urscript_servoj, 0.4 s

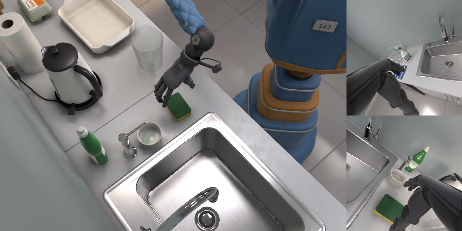R joints 99 104 -117 137 35 -78 96, 320 -501 979, 0 0 -100, 61 -79 0, 96, tips 17 -13 122, 29 106 123, 6 107 125, -18 107 121. L joints 121 13 -85 105 -97 95 -88, 432 -22 1260, 0 0 -100, -100 0 0, 96, tips 17 13 122, 29 -106 123, 6 -107 125, -18 -107 121. Torso joints 425. Camera 872 -413 1910, -45 -9 -89, -11 99 -4
servoj([1.7292, 1.8163, -2.0401, 2.3914, 0.6158, -1.3622, 1.6731]) # right
rq_move(0) # right
set_thumb([0.017, -0.013, 0.122]) # right
set_index([0.029, 0.106, 0.123]) # right
set_middle([0.006, 0.107, 0.125]) # right
set_ring([-0.018, 0.107, 0.121]) # right
servoj([2.1174, 0.2262, -1.4814, 1.8359, -1.7000, 1.6627, -1.5444]) # left
rq_move(0) # left
set_thumb([0.017, 0.013, 0.122]) # left
set_index([0.029, -0.106, 0.123]) # left
set_middle([0.006, -0.107, 0.125]) # left
set_ring([-0.018, -0.107, 0.121]) # left
set_torso([0.425])

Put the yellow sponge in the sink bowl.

servoj([1.7096, 1.8034, -2.0655, 2.3791, 0.5840, -1.3383, 1.7031]) # right
set_thumb([0.017, -0.010, 0.123]) # right
set_index([0.029, 0.104, 0.124]) # right
set_middle([0.006, 0.105, 0.125]) # right
set_ring([-0.018, 0.105, 0.121]) # right
